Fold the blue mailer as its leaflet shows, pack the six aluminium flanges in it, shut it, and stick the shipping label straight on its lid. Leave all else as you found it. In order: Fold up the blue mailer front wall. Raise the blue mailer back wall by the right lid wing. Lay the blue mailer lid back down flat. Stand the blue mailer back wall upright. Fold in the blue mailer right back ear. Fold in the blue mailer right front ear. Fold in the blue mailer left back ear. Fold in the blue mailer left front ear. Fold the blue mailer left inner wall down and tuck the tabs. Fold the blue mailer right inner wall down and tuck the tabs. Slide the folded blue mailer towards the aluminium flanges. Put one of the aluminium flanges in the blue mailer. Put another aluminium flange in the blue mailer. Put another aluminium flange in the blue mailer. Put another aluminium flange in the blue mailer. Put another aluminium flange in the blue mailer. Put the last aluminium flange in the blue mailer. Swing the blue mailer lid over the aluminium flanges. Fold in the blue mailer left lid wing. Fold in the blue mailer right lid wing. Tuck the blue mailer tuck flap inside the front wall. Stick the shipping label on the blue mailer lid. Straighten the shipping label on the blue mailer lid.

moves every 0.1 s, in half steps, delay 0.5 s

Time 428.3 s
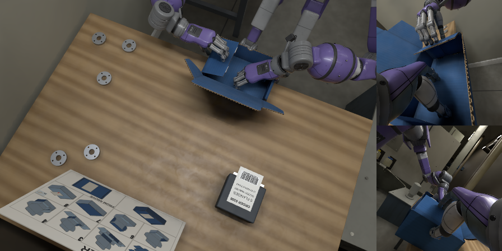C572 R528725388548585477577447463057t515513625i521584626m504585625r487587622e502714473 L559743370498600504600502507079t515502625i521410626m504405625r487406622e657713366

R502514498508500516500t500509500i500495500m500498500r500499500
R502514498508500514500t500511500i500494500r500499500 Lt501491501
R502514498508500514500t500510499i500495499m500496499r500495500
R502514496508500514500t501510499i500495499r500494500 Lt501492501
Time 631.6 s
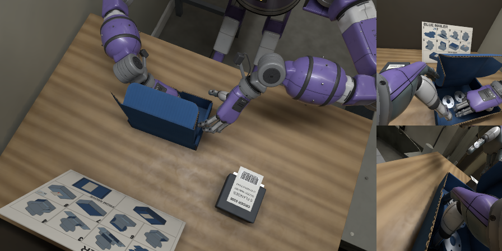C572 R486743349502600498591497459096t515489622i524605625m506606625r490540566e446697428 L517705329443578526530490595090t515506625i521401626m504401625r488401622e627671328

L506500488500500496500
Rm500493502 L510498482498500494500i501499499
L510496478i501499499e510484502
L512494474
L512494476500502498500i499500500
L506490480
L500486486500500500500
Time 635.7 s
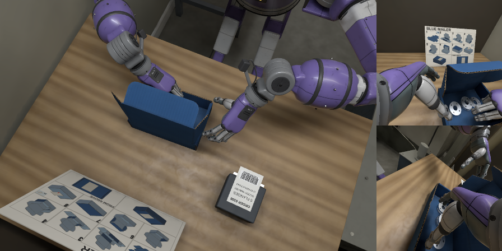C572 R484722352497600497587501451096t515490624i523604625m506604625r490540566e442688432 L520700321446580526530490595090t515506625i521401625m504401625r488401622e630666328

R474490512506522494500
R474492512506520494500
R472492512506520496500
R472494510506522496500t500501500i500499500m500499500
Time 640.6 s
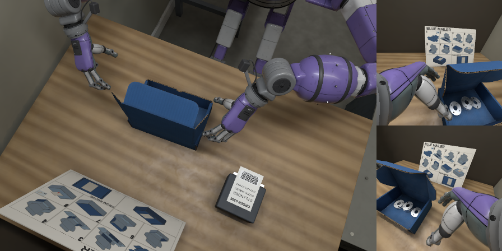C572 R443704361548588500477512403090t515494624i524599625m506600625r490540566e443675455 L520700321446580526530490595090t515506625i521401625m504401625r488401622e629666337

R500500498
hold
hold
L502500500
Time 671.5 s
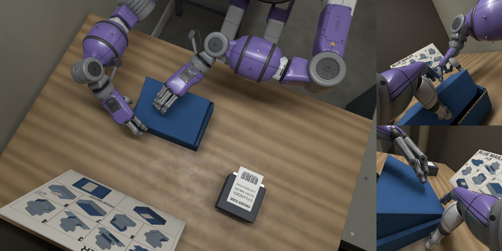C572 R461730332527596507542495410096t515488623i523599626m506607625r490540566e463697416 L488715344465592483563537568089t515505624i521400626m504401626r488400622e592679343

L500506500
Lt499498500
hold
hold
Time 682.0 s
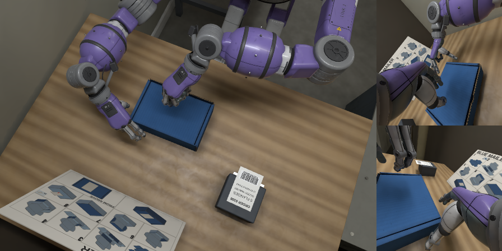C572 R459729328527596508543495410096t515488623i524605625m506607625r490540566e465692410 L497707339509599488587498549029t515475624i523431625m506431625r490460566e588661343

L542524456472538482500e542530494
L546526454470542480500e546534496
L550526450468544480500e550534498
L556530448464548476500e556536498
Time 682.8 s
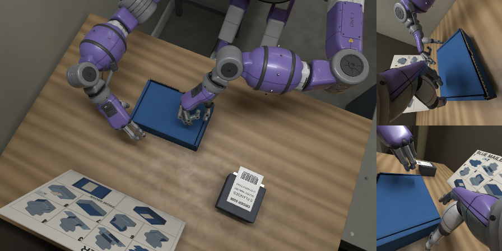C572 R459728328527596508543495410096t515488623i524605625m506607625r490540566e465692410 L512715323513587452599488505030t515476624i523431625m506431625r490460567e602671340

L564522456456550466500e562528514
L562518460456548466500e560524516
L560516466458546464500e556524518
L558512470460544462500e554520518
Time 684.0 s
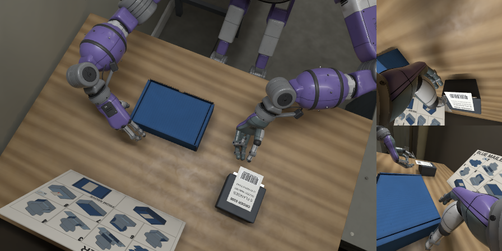C572 R459728328527596508543495410096t515488623i524605625m506607625r490540566e465692410 L548724296469520407535411469030t515476624i523431625m506431625r490460567e638688348

L518504498486514484500
L512502500490510488500
L506500500494506494500
L502500500498502498500
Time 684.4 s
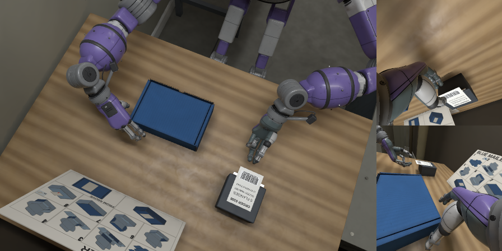C572 R459728328527596508543495410096t515488623i524605625m506607625r490540566e465692410 L555725295452510413508402484030t515476624i523431625m506431625r490460567e647690352

hold
hold
hold
hold
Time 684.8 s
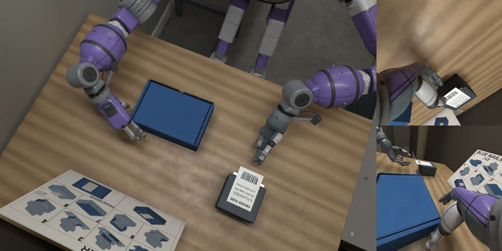C572 R459728328527596508543495410096t515488623i524605625m506607625r490540566e465692410 L558726295444508418495400493030t515476624i523431625m506431625r490460567e651689354

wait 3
L496502496
L494506490t500497500i500501500m500502500r500500499
L490508486t500499500m500501500
L486508484t500497500m500502500
L484508482t500500501
L484506480t500496500i500501500m500502500
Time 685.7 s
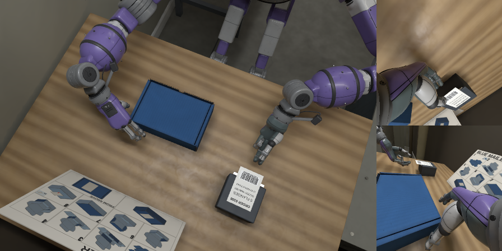C572 R459728328527596508543495410096t515488623i524605625m506607625r490540566e465692410 L558726295444508418495400493030t515476624i523431625m506431625r490460567e651689355

L486506478t500499500
L486504478t500496499i500501500m500502500
L488504482t501491498i500504500m500504499r500500498
L488502486t500499500i501503500m500501500r500500501
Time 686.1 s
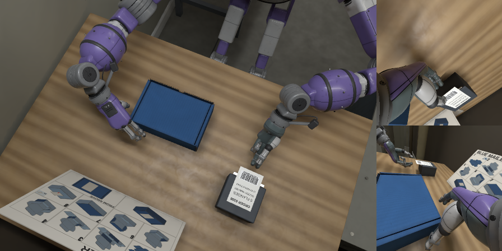C572 R459728328527596508543495410096t515488623i524605625m506607625r490540566e465692410 L556727292444508418495400493026t515473624i523432625m506433625r490460566e648690353

L492500488t500498500i500501500m500501500r500500501
L496500490t499504501i500501500m500499500
L498500494
hold
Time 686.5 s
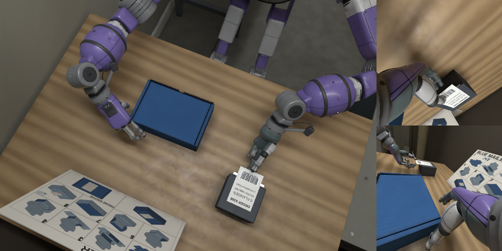C572 R459729328527596508543495410096t515488623i524605625m506607625r490540566e465692410 L553728287444508418495400493022t515471624i523433625m506435625r490460566e644691352

hold
Lt500498500i500502500m500501500
Lt500496500i500504500m500504500
hold
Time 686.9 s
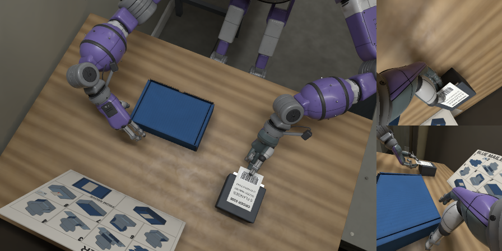C572 R459729328527596508543495410096t515488623i524605625m506607625r490540566e465692410 L551729285444508418495400493018t515469624i523436625m506436625r490460566e642692351

Lt500496500i500504500m500504500
Lt500497500i500504500m500504500
Lt500497500i500504500
Lt500497500i500505500m500504500
Lt500497500i500505500m500504500
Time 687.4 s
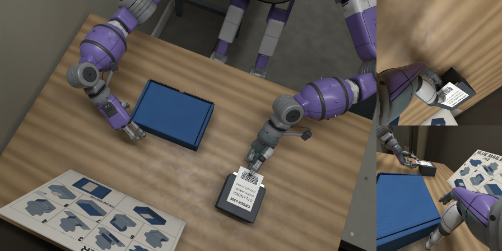C572 R459729328527596508543495410096t515488623i524605625m506607625r490540566e465692410 L551729285444508418495400493014t515468624i523439625m506438625r490460566e642692350

Lt500496500i500505500m500504500
Lt500496500i500504500m500504500
Lt500501500m500504500
Lt500496499i499502499m500500499
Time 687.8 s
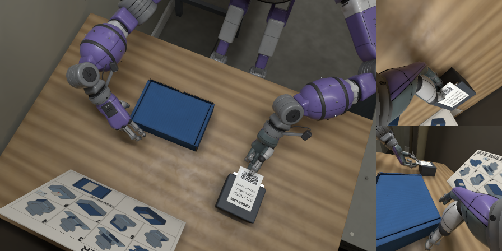C572 R459729328527596508543495410096t515488623i524605625m506607625r490540566e465692410 L551729285444508418495400493006t515464624i523444625m506442625r490460566e642692350

Lt501491497i499504498m500501499r500500497
Lt501485494i498506497m500503497
Lt501486495r500500497
Li498507497m499504498r500500497
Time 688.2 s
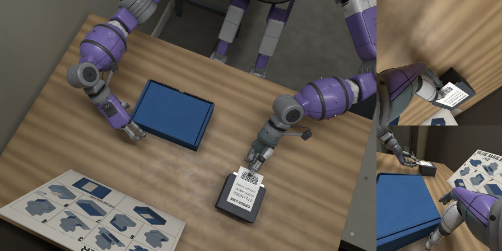C572 R459728328527596508543495410096t515488623i524605625m506607625r490540566e465692410 L551729285444508418495400493000t515462625i524449626m506448625r490460566e642692350

Lr500500497
Lr500500497
L500500502502500500500r500499497
L500498502502500498500
L500496500502500498500r500499497
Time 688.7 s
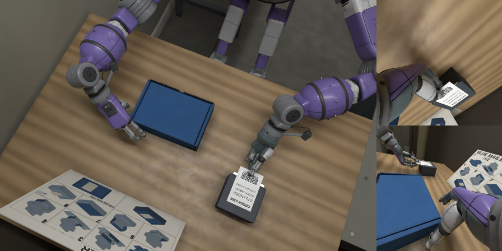C572 R459729328527596508543495410096t515488623i524605625m506607625r490540566e465692410 L551728285444508418495400493000t515460624i523449625m506448623r490460563e642691350

L498496502504500498500
L500494502
L500492500504500498500r500499499
L500492500504500498500
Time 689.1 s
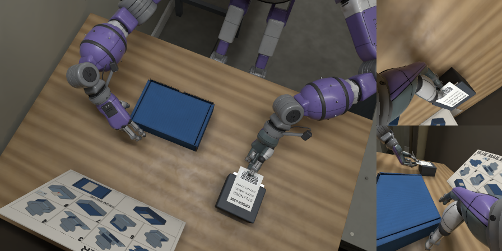C572 R459729328527596508543495410096t515488623i524605625m506607625r490540566e465692410 L551728285444509418495400492000t515460624i523449625m505448624r490459559e642691350

L500492500504500498500
L500492502504500498500
L502492502
L502492502504500500500
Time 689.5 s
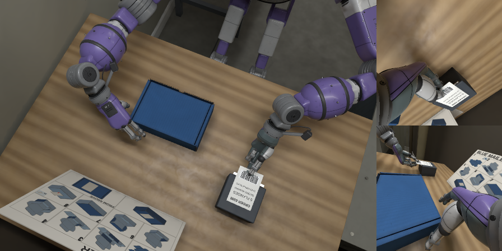C572 R459729328527596508543495410096t515488623i524605625m506607625r490540566e465692410 L551728285444512418494401490000t515460624i523449625m505448624r490458557e641691350

L502490502
L500490502502500498500
L500490504502500498500
L502490506
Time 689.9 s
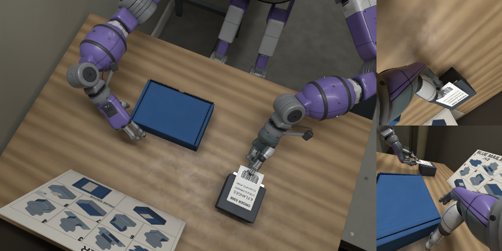C572 R459728328527596508543495410096t515488623i524605625m506607625r490540566e465692410 L551726286444515418492401487000t515460624i523449625m505448624r490457556e641689349

L504490504502500500500
L504490504
L502490504502500500500
L502492504
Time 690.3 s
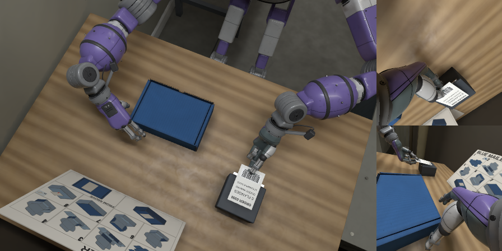C572 R459728328527596508543495410096t515488623i524605625m506607625r490540566e465692410 L551724286444517419492401485000t515460624i523449625m505448624r490457556e641688349

L502494502
L502498502500500498500
hold
L498500500
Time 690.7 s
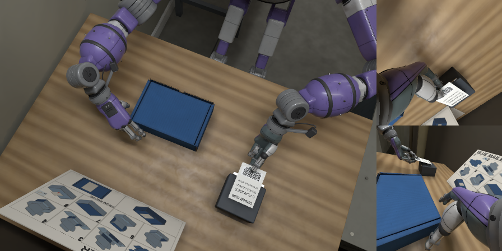C572 R459729328527596508543495410096t515488623i524605625m506607625r490540566e465692410 L552722287444518419492402484000t515460624i523449625m505448624r490457556e642686349

hold
L500500500
hold
hold
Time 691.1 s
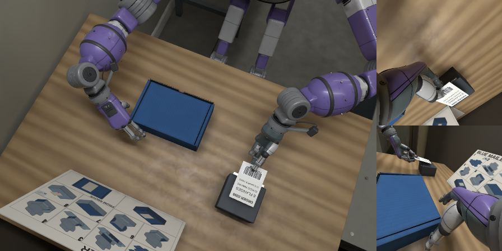C572 R459728328527596508543495410096t515488623i524605625m506607625r490540566e465692410 L552721288445519419491402484000t515460624i523449625m505448624r490457556e642686349

Lt501488496m500505498r500499499
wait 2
R500496500 L500494508
R500492500 L498488518502500500500
R500486500502500500500 L496480530504500500500
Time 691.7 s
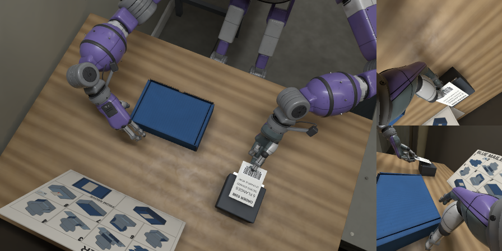C572 R459729328527596508543495410096t515488623i524605625m506607625r490540566e465692410 L552721288445519419491402484000t515460624i523449625m505448624r490457556e642686349

R500482500504498502500 L492476542
R500480500504498502500 L486476548504500498500
R500480500504498500500 L482480548504500498500
R498480502506498500500 L476484546504500500500
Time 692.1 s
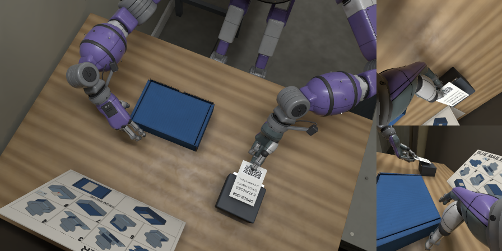C572 R459728328527596508543495410096t515488623i524605625m506607625r490540566e465692410 L552720290445519419491402483000t515460624i523449625m506448624r490457555e643685349

R500482502 L472488544504498500500
R502484500504500502500 L468488546504498498500
R502488502504500502500 L466488548504500498500
R502488502504498502500 L464490546504500500500
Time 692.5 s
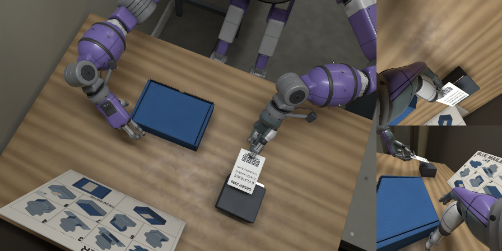C572 R459724329526596510544498410096t515488623i524605625m506607625r490540566e465690409 L550716298445522420490402481000t515460624i523449625m506448624r490457555e642684348

R504486504 L460492548504500500500
R508488504502498500500 L458494546504500498500
R510488508504500500500 L454494548504500498500
R512486510504500500500 L452494546504500500500
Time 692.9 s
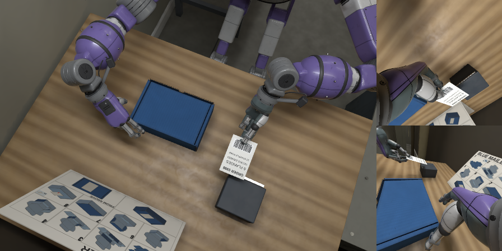C572 R459721329525596514544501410096t515488623i524605625m506607625r490540566e465687407 L544713308446524420490403478000t515460624i523449625m506448624r490457555e637684346

R512488510 L452496540504498500500
R516490510502498500500 L454498538504498498500t500488496i499506498m500506497
R518492512504498500500 L456500538504500498500
R518492514 L456500538
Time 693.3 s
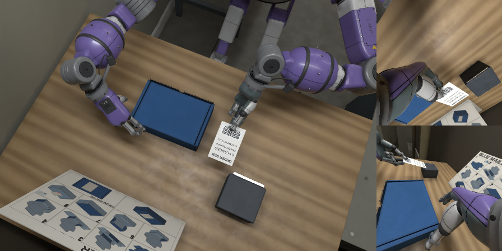C572 R460718330525596516545503411096t515488623i524605625m506607625r490540566e465686407 L535711318446527420489404475000t515460624i523449625m506448624r490457555e628685344

R516492512502500500500 L456502536504500500500
R516492512502500502500 L454504536
R516496512504498502500e492502512 L452506534504500498500
R516498512504498500500 L452506534
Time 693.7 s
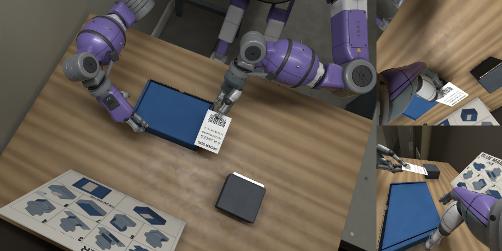C572 R463715332524595518546505411096t515488623i524605625m506607625r490540566e464687409 L525711327447530421488405472000t515460624i523449625m506448624r490457555e615686342

R514496512 L454508532504500500500
R514498512502500500500 L452508530504500500500
R512498510504498500500 L452510528
R514500510504498500500 L450508528502500500500
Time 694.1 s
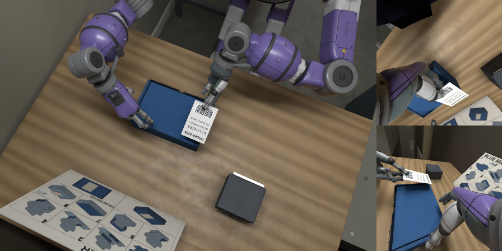C572 R467714335523595520546507412096t515488623i524605625m506607625r490540566e463689412 L516711335447532422488405470000t515460624i524449625m506449624r490457555e603687343

R516500510 L448508526
R512502512502500500500 L452508522502500500500
R510502510502500500500 L460508516
R510500508 L468506512
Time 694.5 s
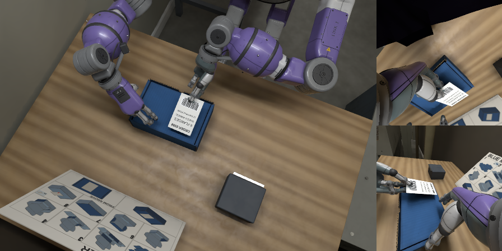C572 R470713338522595522547509412096t515488623i524605625m506607625r490540566e461690414 L505713341447534422487406467000t515460624i524449625m506449624r490457555e591688345

R508500506502500500500 L476504508
L486502506
hold
hold
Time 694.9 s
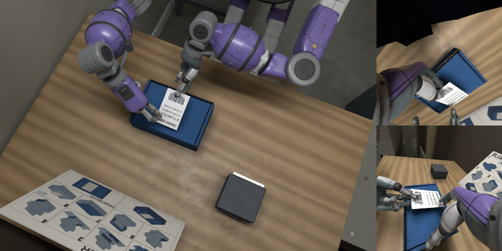C572 R473713340522594524547511413096t515488623i524605625m506607625r490540566e461692416 L494715346448536423487407466000t515460624i524449625m506449624r490457555e578688350

R502506500 L498504502
R502512500 L496508504500498500500
R500516500 L496510506
R498514500 L496510504500498500500t501488496
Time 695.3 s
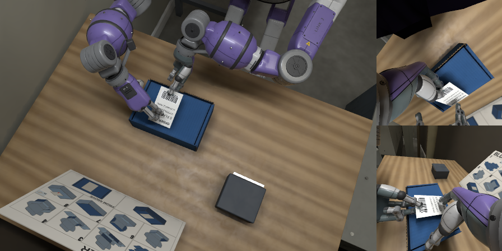C572 R474713341522594525547512413096t515488623i524605625m506607625r490540566e460692416 L490716348448535423487407466000t515460624i524449625m506449624r490457555e575688352

R500512500 L496510500
R500512500 L498510500
R500514500 L500508502
R500512500 L500506502
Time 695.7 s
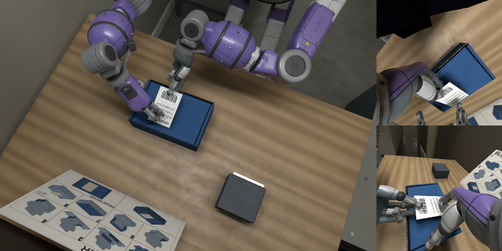C572 R474716341522594525547512413096t515488623i524605625m506607625r490540566e461693417 L490717348448535422487407466000t515460624i524449625m506449624r490457555e574688353

R500508500 L500504500
R500506500
L500502498
hold
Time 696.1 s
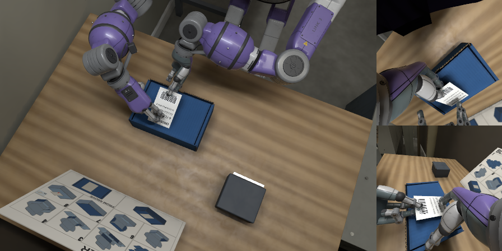C572 R474718341522594525547512413096t515488623i524605625m506607625r490540566e461694417 L489719349449535422488407466000t515460624i524449625m506449624r490457555e574689353

L500500500
hold
hold
R502502500 L502500500500498500500
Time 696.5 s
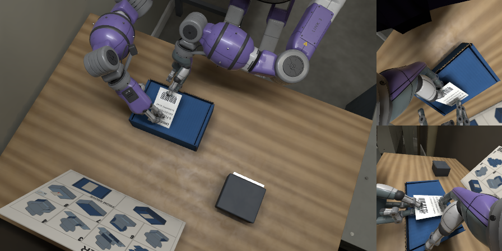C572 R474720341522594525547512413096t515488623i524605625m506607625r490540566e461695417 L489720349449535422488407466000t515460624i524449625m506449624r490457555e574689353

R502504500
R502506500 L502502500
R502508500 L500504500
hold
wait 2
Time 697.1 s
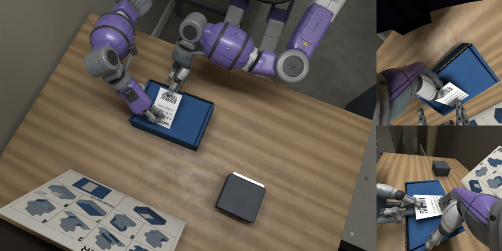C572 R474720341522594525547512413096t515488623i524605625m506607625r490540566e461695417 L489720348449535421488407466000t515460624i524449625m506449624r490457555e574690353

hold
hold
R500504502m500499500
Lt502488496m499506496
hold
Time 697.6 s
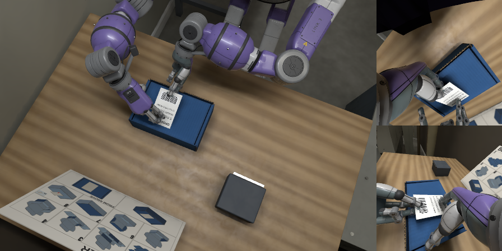C572 R474721341522594525547512413096t515488623i524605625m506607625r490540566e461696418 L490720349449535421488407466000t515460624i524449625m506448624r490457555e574690353

R500502500
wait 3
R500504500
hold
hold
Rm500498501 Lt501491496i499505498m500505497
Lt500497499i500502499m500502499
Lt500501500i500499500m500499500
Lt500501500i500498500m500498500
Lt500502500i500498500m500498500
Lt500502500i500498500m500498500
Lt500503500i500497500m500497500
Lt500502500m500496500
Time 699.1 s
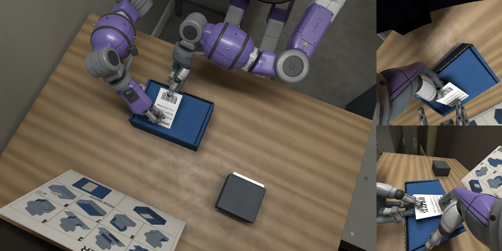C572 R474721341522594524547511413096t515488623i524605625m507607625r490540566e461696418 L490720348449535421488407466000t515461624i524449625m505448624r490457555e574690353

hold
Lm499496501
Rm499498500 Lm499496501
Lm499495501
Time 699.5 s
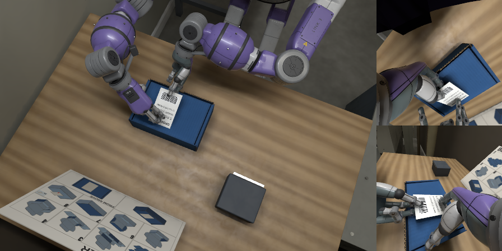C572 R474721341522594524547511413096t515488623i524605625m507606625r490540566e461696418 L490720348449535421488407466002t515463624i524447625m505446624r490457555e574690353

hold
Lm500495502
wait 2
L500502502m501495502
L502502506
Rm500499501 L504502510
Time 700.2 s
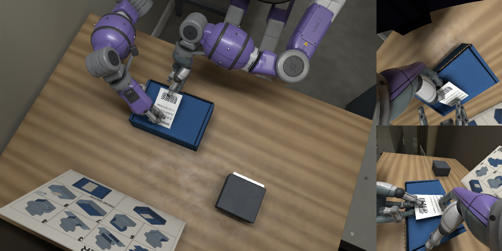C572 R474721341522594524547511413096t515488623i524605625m506606625r490540566e461696418 L490720348449536422488407466005t515464624i524444625m505445623r490457555e574690353

L506502512m500497501
L506502512
L506504512i499501500
Rm499498501 L506504512m500499500
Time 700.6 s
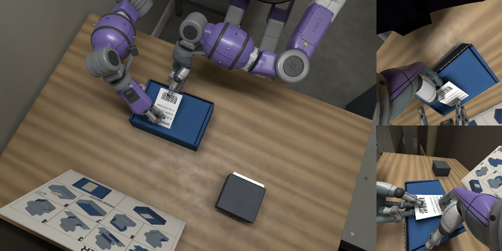C572 R474721341522594524547511413096t515488623i524605625m506606625r490540566e461696418 L490720349449536422488407465006t515464624i524444625m505443624r490457555e574690353

L506502512
L506502512m500499500
L506502512m499500500
Rm500500499 L504500512m500501500
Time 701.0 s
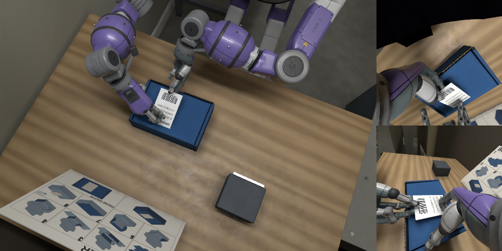C572 R474721341522594524547511413096t515488623i524605625m507606625r490540566e461696418 L491720351449535421488407466007t515464624i524444625m505442625r490457555e574690353

L504498512i500497500r500501502
R502502500m501501500 L504496514r500502506
Rm501501500 L506496514m501500501r500502507e498488498
L504498512r500502507e498480496
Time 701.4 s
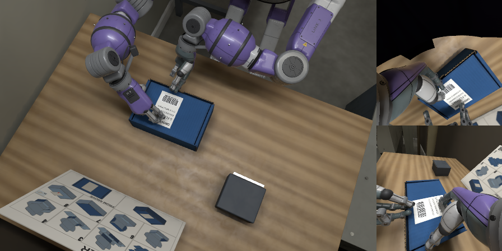C572 R474721341522594525547512413096t515488623i524605625m506605626r490540566e461696418 L492721354449535421488407466006t515464624i523445625m505441624r490457555e575691354

R500502502m500501500 L504498508r500501505
L502500506
R500504500 L502500504r500500502
hold
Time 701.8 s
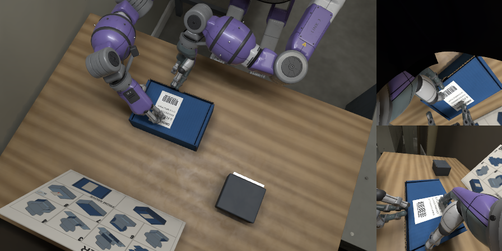C572 R474722341522594525547512413096t515488623i524605625m506605625r490540566e461696418 L493720357449535421488407466007t515464624i523442625m505442624r490458559e574691354

hold
L500500500
hold
Rm499501500
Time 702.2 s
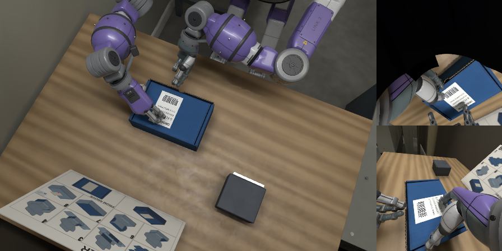C572 R474722342522594525547512413096t515488623i524605625m507607625r490540566e461696418 L494720358449535421488407466008t515464624i523442625m506442625r490460565e574689353

hold
L502498498t500501500i500499500m500499500
L516492492500502500500
R500502500 L534484484500504500500t500503500i500497500m500497500
L556476474500506500500t500503500m500497500
L572470469500506500500
R500504500m499501500 L580468461500506500500t500507500i500493500m500493500
L580472455500506498500t500503500i500497500m500497500
